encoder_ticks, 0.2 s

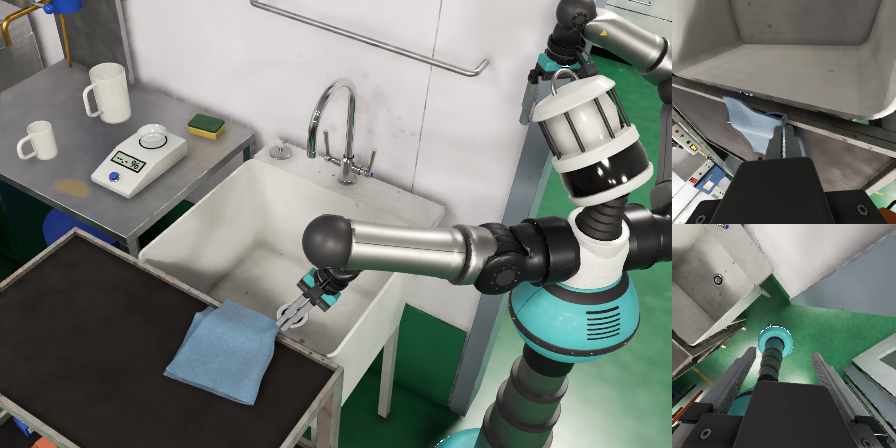R joints 123 26 -78 90 -57 115 -106, 334 -61 1287, 0 0 -100, 0 -100 0, 80. L joints -5 108 -41 129 42 -72 19, 205 510 920, 2 62 -79, -61 -61 -50, 4. Torso joints 292. Camera -708 677 2072, 70 -21 -68, -24 -97 4
3451,2346,1164,3067,1394,3353,843,80,1986,3272,1579,3512,2528,1234,2268,4,292

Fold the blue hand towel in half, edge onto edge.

3451,2346,1164,3067,1394,3353,843,80,1986,3271,1580,3508,2528,1235,2265,0,292
